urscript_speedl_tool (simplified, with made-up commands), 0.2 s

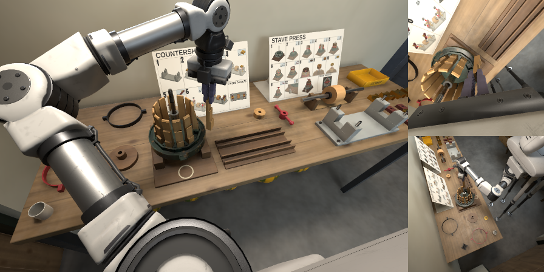R 15 333 438, 0 100 0, 91 -1 -41, 7. Base. Camera 1417, 0 76 65, 100 0 0

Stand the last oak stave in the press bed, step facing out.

speedl(in_tool([-0.108, -0.148, 0.011, 0.04, 0.01, -0.50]), a=5)
rq_move(255)
set_base([0.000, 0.000, 0.00])
